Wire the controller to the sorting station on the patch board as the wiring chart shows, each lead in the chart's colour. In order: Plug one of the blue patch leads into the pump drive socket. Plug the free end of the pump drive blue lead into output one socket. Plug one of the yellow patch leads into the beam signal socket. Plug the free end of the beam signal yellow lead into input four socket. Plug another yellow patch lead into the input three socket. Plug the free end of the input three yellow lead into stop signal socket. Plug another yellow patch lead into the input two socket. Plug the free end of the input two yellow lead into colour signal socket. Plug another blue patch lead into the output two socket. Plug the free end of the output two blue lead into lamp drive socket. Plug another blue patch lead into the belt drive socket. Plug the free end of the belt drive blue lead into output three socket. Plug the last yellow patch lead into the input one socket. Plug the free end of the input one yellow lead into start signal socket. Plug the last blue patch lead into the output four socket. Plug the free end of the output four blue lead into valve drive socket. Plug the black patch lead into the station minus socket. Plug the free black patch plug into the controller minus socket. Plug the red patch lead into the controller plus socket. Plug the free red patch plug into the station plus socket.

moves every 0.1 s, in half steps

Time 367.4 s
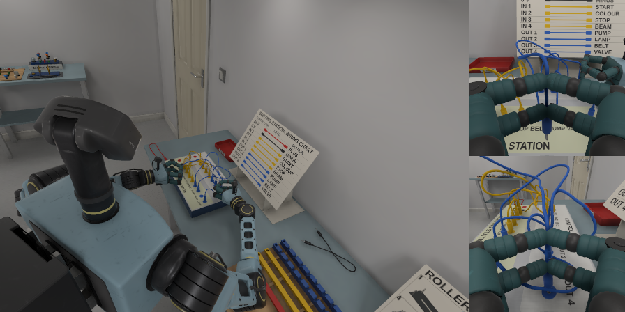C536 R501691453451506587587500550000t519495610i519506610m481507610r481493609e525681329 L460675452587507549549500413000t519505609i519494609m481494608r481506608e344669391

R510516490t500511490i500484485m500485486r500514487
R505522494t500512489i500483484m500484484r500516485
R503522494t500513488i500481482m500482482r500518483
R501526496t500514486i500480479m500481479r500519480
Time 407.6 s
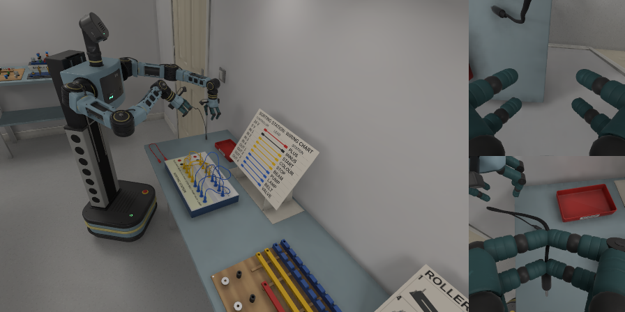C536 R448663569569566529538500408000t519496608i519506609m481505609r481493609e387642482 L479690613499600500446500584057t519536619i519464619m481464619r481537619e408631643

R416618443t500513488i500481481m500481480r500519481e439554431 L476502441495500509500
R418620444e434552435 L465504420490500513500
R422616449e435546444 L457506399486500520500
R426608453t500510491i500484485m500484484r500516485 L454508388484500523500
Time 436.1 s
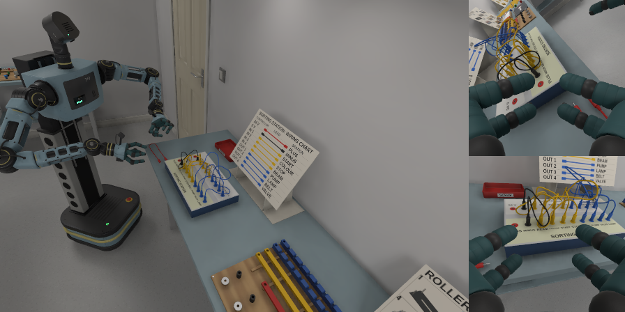C536 R409680484595525521525483405057t519463619i519536619m481537619r481464619e288666437 L418681532539533414419558486022t519519609i519481609m481481609r481519609e373643649

R493510507461470527500 L493514502549506422500
R493508504460468525500 L493514502552506425500e517488485
R493506504460466525500 L493514502556506429500
R493504504460464522500 L494514503560506433500
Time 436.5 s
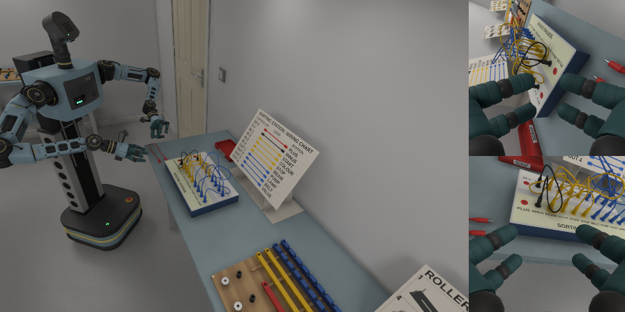C536 R408682485585545529546466418057t519463619i519536619m481537619r481464619e296650429 L418684532553539424454588513022t519519609i519481609m481481609r481519609e375642647

R495504506461462521500 L493512502565506437500
R496506507461462521500 L493514502570508443500
R496504510461462521500 L493514499573510448500e541464442
R496504510461462518500 L494514500579512457500e543452434
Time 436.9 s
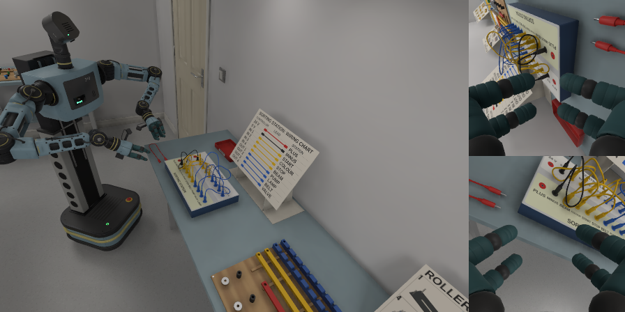C536 R407684486571562534567456441057t519463619i519536619m481537619r481464619e302643428 L417687532564547439488584552022t519519609i519481609m481481609r481519609e381638640

R496504510461462518500 L496514499582516465500e542444427
R495506509461460518500 L494514500586520476500e537436420
R496504510462460519500e534494505 L496514499587524486500e532428417
R497504509462460519500e553494514 L497512500586530496500e523424420
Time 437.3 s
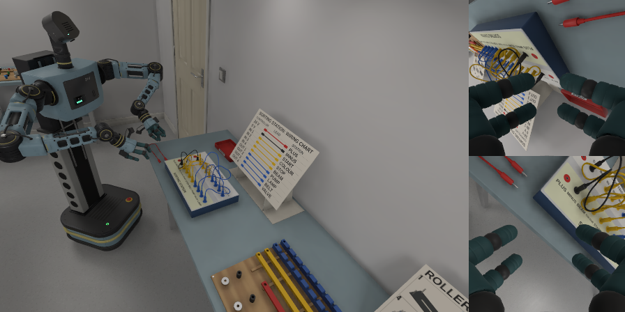C536 R406686487555577533583453470057t519463619i519536619m481537619r481464619e309641429 L417690532566563460508547588022t519519609i519481609m481481609r481519609e388628627

R497504509462462519500e557492518 L497512500585536506500e512424423
R497506509462460519500 L497514500580544517500
R496504510465460519500 L499512499574548526500
R498504511465460519500 L499512499566554535500
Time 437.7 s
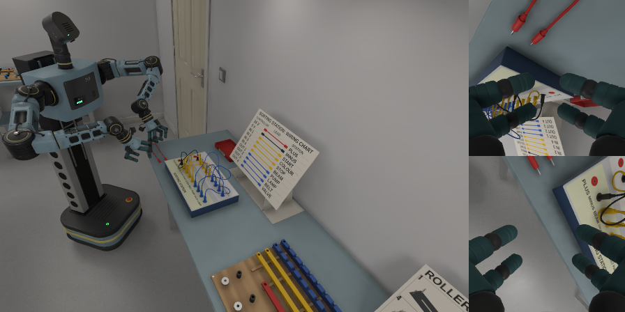C536 R406687488538589526592460502057t519463619i519536619m481537619r481464619e319640432 L417693533551584480532503595022t519519609i519481609m481481609r481519609e390615615

R496506513467460521500 L499512499558558541500
R496506513467460524500 L499514499548564545500
R498508514468460525500 L501516499541566550500
R498510514468462525500 L500522500533568550500
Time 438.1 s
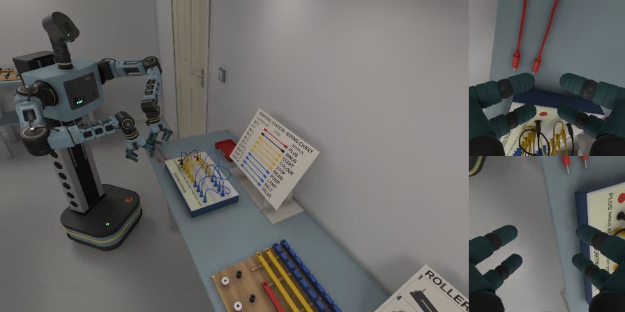C536 R405689490520597515592477532057t519463619i519536619m481537619r481464619e330638438 L417696533520598494566491575022t519519609i519481609m481481609r481519609e390614607

R498510514471464525500 L499532501524564550500
R496510513475468523500 L496550502514544535500
R495510514481472520500 L496568502
R495508511488480516500 L496568504
